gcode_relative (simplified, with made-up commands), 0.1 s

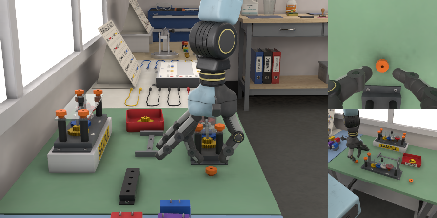R 497 283 53, 0 0 -100, 97 25 0, 36, tips 0 -30 176, 30 122 159, 0 29 178, -30 125 157. Base. Camera 284 1317 462, 29 -92 -27, -95 -30 -1

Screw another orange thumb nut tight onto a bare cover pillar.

G91 G1 X0.1 Y0.0 Z-6.2 A0.0 B0.0 C0.0 S37.1
